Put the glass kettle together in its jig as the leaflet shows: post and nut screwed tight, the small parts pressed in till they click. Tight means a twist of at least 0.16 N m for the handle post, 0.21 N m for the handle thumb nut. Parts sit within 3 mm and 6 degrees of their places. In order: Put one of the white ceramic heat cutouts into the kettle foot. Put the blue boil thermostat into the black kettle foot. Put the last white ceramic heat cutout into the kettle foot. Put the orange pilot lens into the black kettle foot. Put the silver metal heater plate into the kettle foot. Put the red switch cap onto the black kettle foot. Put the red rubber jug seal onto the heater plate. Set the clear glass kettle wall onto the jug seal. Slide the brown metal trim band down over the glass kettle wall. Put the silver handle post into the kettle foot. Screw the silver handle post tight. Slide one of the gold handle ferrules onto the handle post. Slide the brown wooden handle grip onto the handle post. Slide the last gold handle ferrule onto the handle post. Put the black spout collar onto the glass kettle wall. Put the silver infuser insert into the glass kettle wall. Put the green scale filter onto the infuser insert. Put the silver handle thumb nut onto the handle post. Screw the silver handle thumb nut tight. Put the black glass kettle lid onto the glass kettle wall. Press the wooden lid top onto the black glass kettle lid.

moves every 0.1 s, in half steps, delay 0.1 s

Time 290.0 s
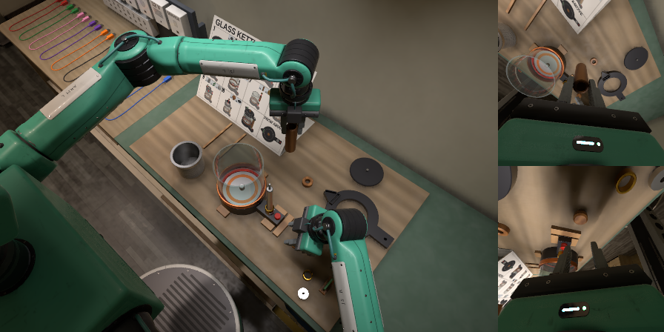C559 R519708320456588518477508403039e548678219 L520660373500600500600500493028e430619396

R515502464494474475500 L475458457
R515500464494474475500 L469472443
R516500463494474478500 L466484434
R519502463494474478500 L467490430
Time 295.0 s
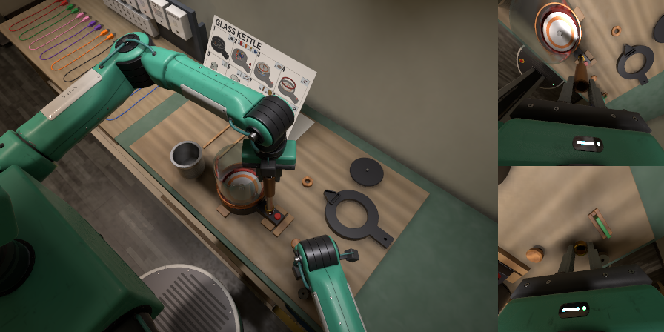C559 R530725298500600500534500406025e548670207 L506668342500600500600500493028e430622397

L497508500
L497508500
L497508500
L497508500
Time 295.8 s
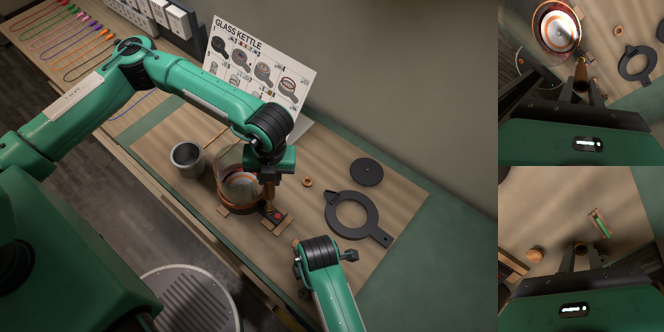C559 R530725298500600500534500406025e548670207 L506672342500600500600500493028e430624397

hold
L497500500
L497504500
L496508502
L497510500
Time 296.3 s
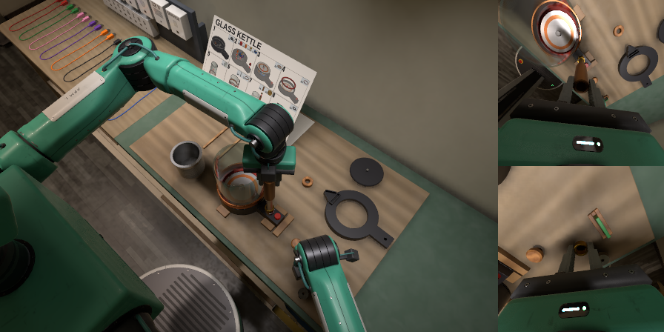C559 R530725298500600500534500406025e548670207 L506673342500600500600500493028e430625397

L497510500
L496510499
L496508499
L497508500
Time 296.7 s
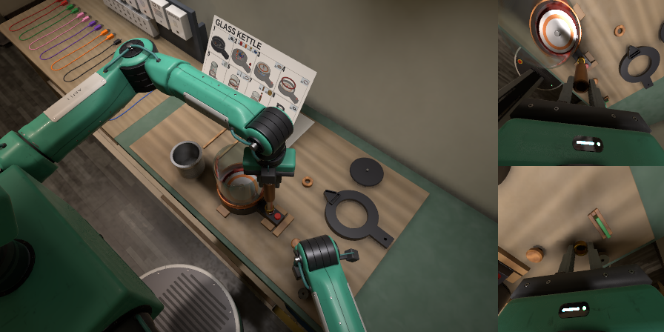C559 R530725298500600500534500406025e548670207 L506676342500600500600500493028e430626397

L496508502
L496508502
L497508500
L496510499
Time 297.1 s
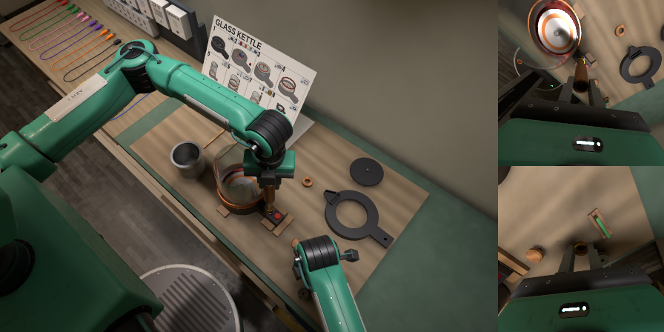C559 R530725298500600500534500406025e548670207 L506678342500600500600500493028e430628397

L496510499
L497508500
L497508500
L497508500
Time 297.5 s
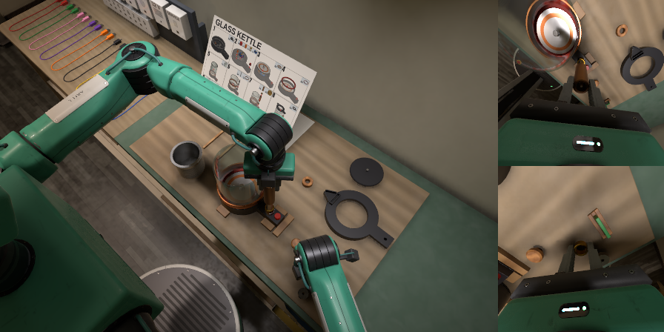C559 R530725298500600500534500406025e548670207 L506680342500600500600500493028e430629397

L497508500
L496508499
L496508499
L496510499
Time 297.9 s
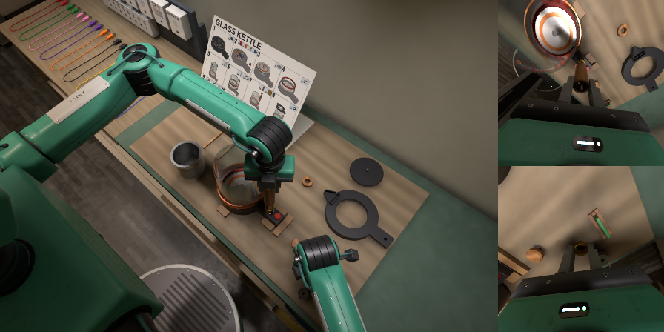C559 R530725298500600500534500406025e548670207 L506682342500600500600500493028e430630397

L496510499
L496508499
L496508499
L494510500
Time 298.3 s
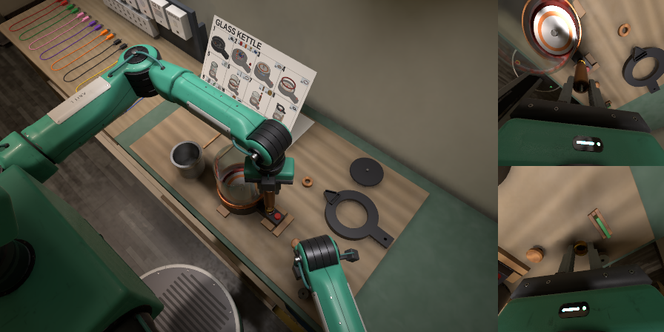C559 R530725298500600500534500406025e548670207 L506684342500600500600500493028e430631397

L497510500
L497508500
L496508499
L496508499
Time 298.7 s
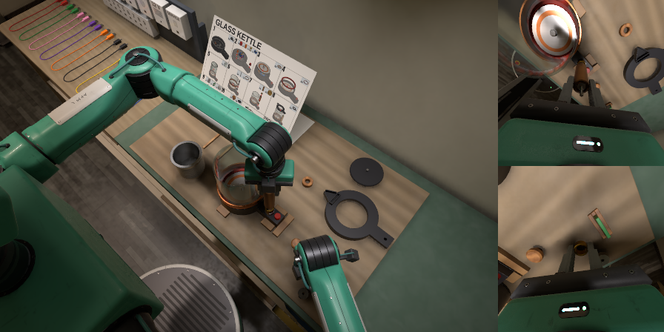C559 R530725298500600500534500406025e548670207 L506687342500600500600500493028e430632397

L496510499
L496510499
L496508499
L497508500
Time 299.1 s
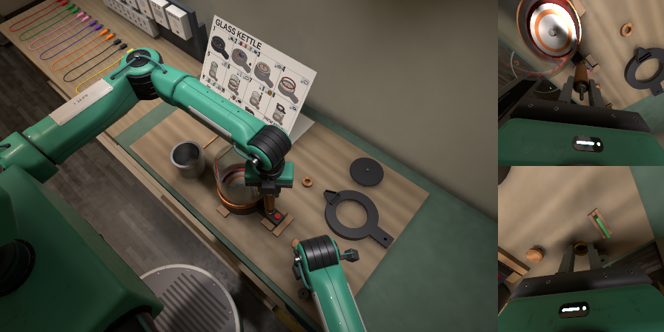C559 R530725298500600500534500406025e548670207 L506689342500600500600500493028e430633397

L497508500
L496506502
L496504502
L496504499
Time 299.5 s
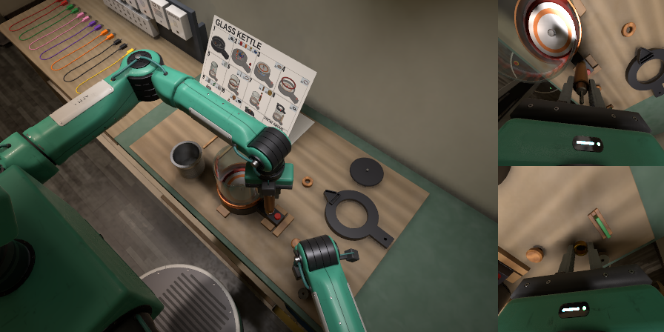C559 R530725298500600500534500406025e548670207 L506691342500600500600500493028e430634397

hold
L496502499
hold
L497500500
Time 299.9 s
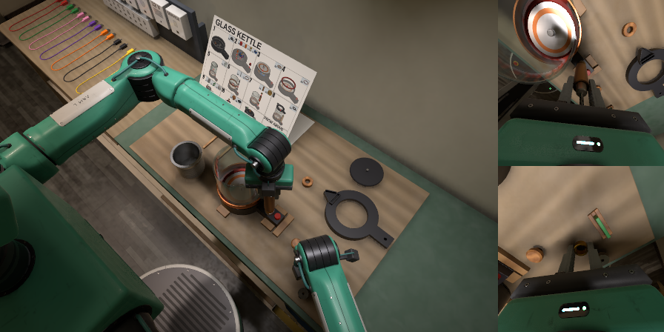C559 R530725298500600500534500406025e548670207 L506691342500600500600500493028e430635397

L497500500
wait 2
L497500500500500500515
L496498499500500500512
hold
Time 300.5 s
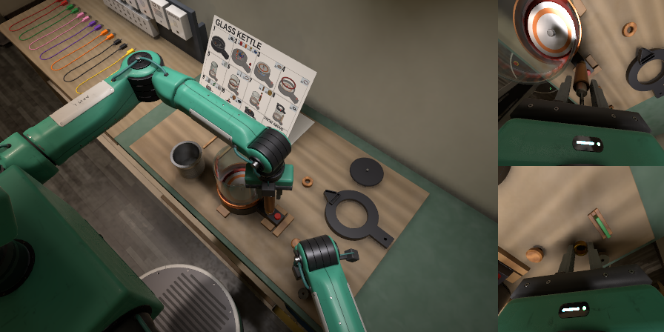C559 R530725298500600500534500406025e548670207 L505692342500600500600500493040e430635397

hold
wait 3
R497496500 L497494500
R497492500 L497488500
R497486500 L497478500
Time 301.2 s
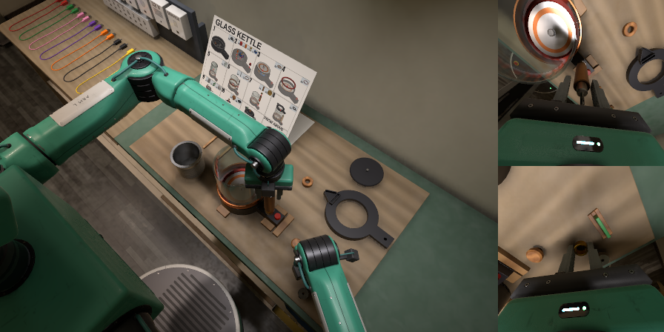C559 R530725298500600500534500406025e548670207 L505691342500600500600500493040e430634397

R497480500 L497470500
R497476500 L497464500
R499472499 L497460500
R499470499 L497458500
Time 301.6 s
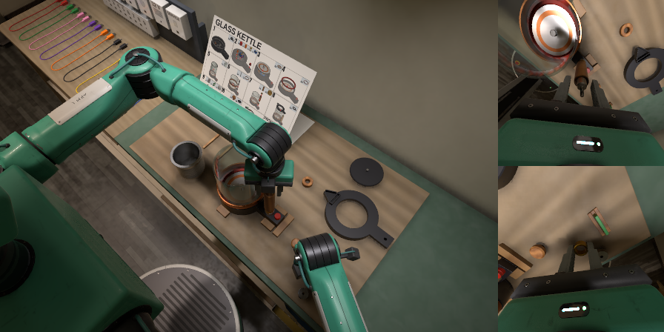C559 R530721298500600500534500406025e549669207 L505685342500600500600500493040e430631397

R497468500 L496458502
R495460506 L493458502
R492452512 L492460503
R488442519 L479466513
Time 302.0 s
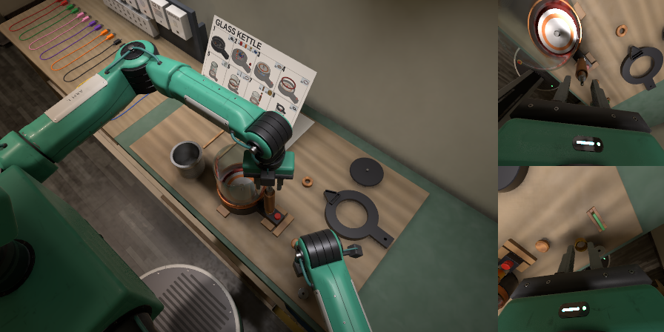C559 R530713299500600500534500406020e550667209 L505676343500600500600500493040e430626398

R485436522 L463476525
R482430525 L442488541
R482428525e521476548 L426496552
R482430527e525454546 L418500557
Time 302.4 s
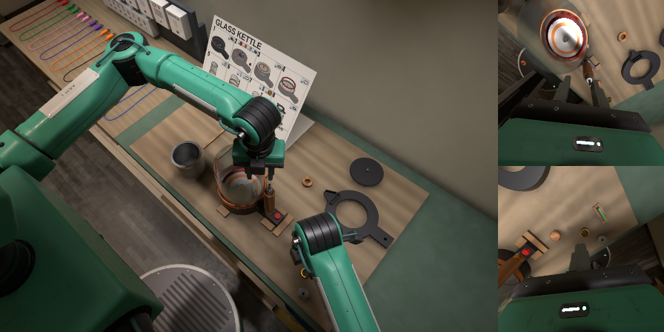C559 R527700303500600500534500406000e554665218 L496672349500600500600500493040e419625405

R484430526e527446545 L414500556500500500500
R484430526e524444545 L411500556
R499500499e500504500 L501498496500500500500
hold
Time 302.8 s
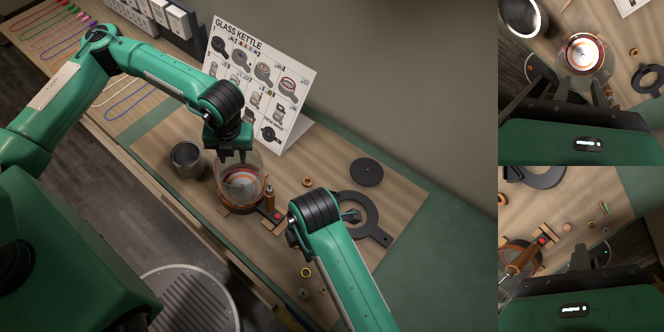C559 R524686309500600500534500406000e557657224 L480672361501600500600499493040e406626412

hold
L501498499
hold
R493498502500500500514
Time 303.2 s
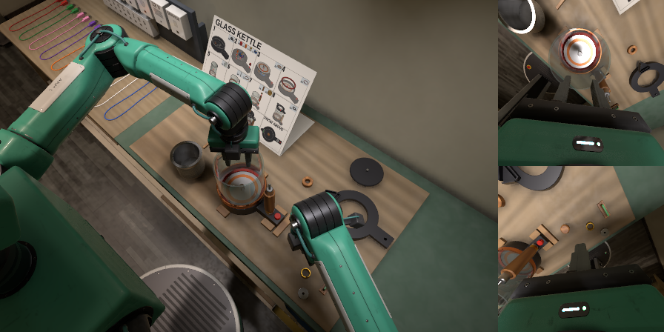C559 R525691307500600500534500406000e556660223 L486672357501600500600499493040e410626410

R498504496500500500507 L493500502
R501510493500500500514e500492492 L486500506
R501520490e498492484 L469500518
R501532487501500499518 L453500532
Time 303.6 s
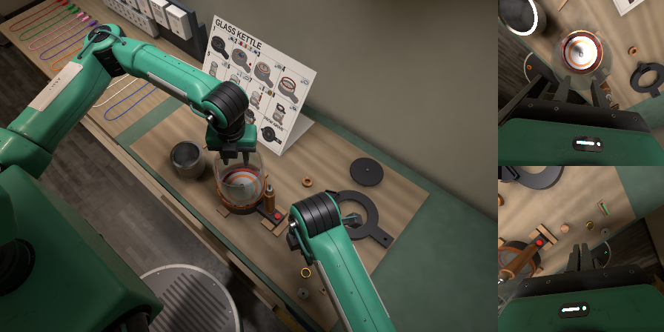C559 R525693306499600500534500406014e556658220 L484672358501600500600499493040e407626412

R502548483 L436504544
R507554481499500499511 L424504552
R511556480 L415506555
R507552481500500500505 L414508553
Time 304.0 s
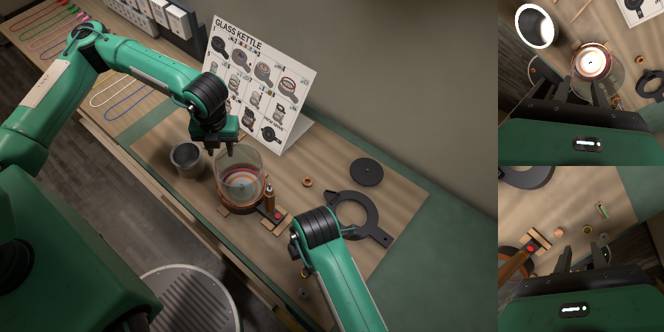C559 R527703303500600500534500406039e554660214 L470673368501600500600499493040e389628418

R505548486 L421514549
R504544490 L431518544
R503538494 L440530540499500501500
R501534499 L446540534
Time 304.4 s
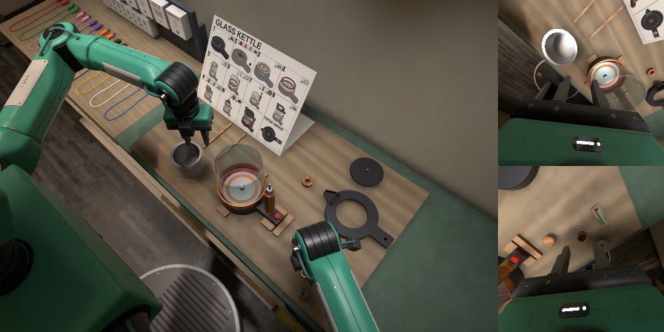C559 R528714300500600500534500406044e552662210 L454677378501600500600499493040e370632421

R500530500 L450548527
R499526499 L453552524e445520497
R497516497 L461550518
R499510499 L469546512
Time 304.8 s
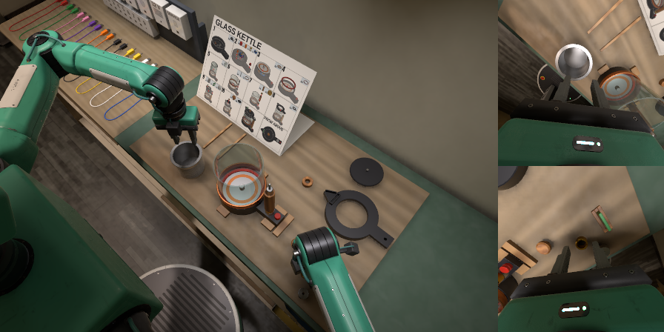C559 R529720300500600500534500406044e552663209 L444688384501600499600499493040e357636421

L480542509
L490538505
R497498500 L494536500
L496534499
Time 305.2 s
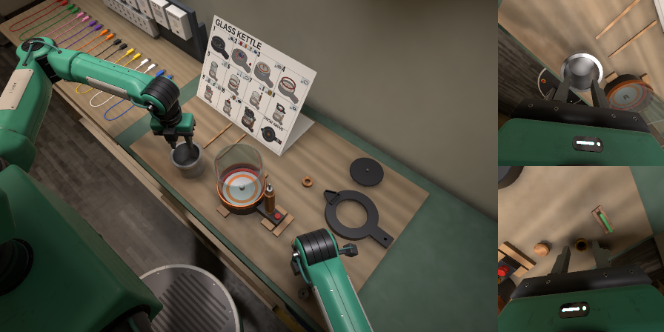C559 R529721300500600500534500406044e552664209 L441697386500600499600500493040e354641420

L499530499
L500524500
L500518500
L500510500
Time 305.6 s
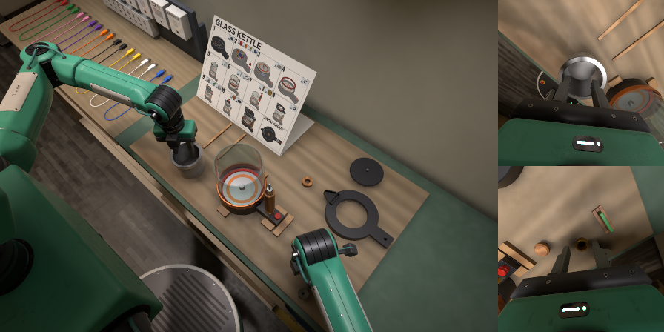C559 R529721300500600500534500406044e552664210 L441703386500600499600500493040e354643420

L499504499
hold
hold
hold
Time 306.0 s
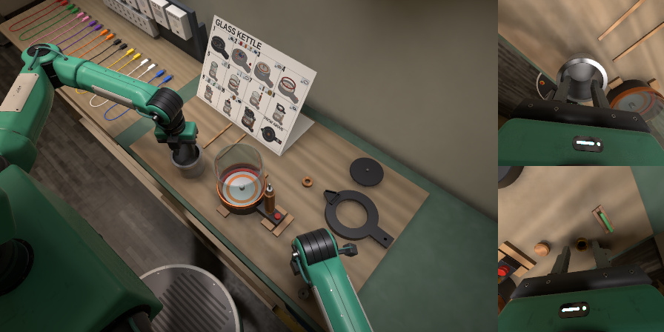C559 R529721300500600500534500406044e552664210 L441704386500600499600499493040e354644420

R499500499
R499504499
R500504497
R500504497
R500504497
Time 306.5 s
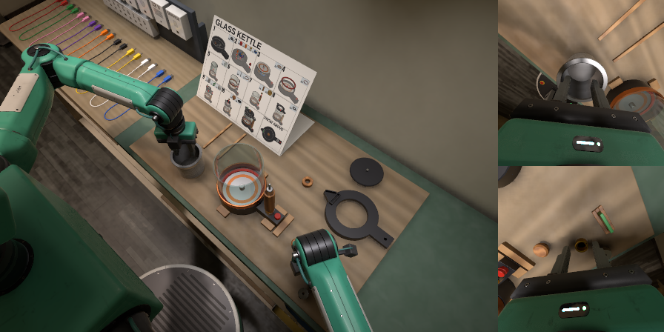C559 R529722300500600500534500406044e551664209 L441704386500600499600499493040e354644420

R499504499
R499504499 L499500499
R499504499
R499504499
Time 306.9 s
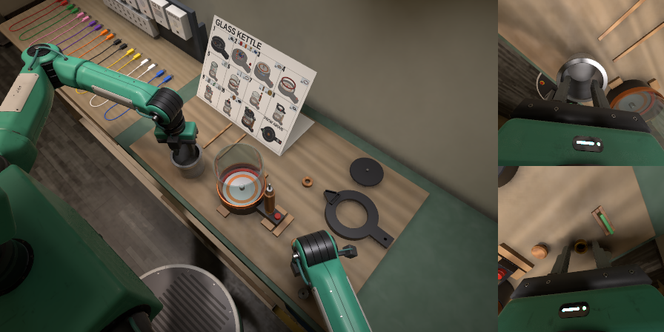C559 R529723299500600500534500406044e551664209 L441704386500600499600499493040e354644420

R499504499
R497504497
R497504497
R499504499
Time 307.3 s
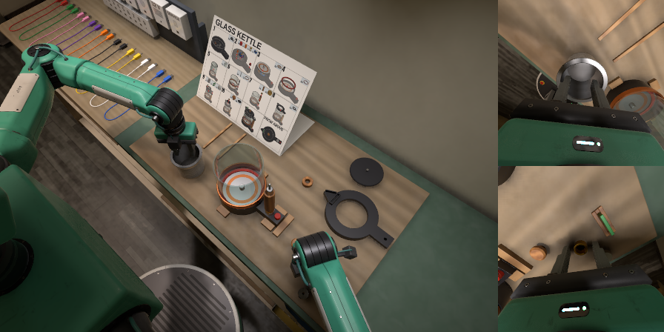C559 R529725299500600500534500406044e551664209 L441704386500600499600499493040e354644420

R499506499
hold
hold
hold
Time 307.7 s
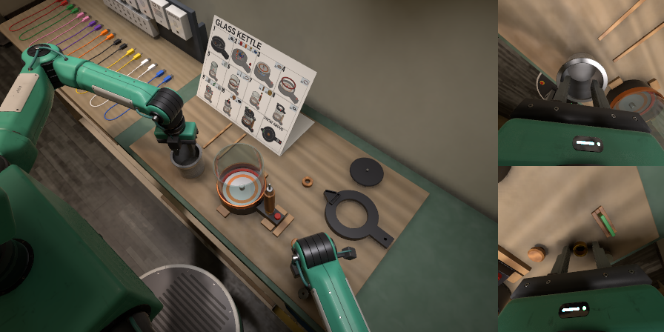C559 R529726299500600500534500406044e551665209 L441704386500600499600499493040e354644420

R499498499501500499495
hold
R499498499500500500495
hold
R499498501500500500495
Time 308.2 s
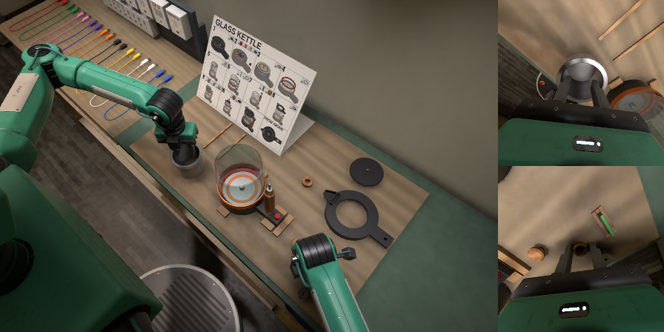C559 R529726299500600500534500406034e551665209 L441704386500600499600499493040e354644420

hold
R499498499500500500495
hold
R499498499500500500495
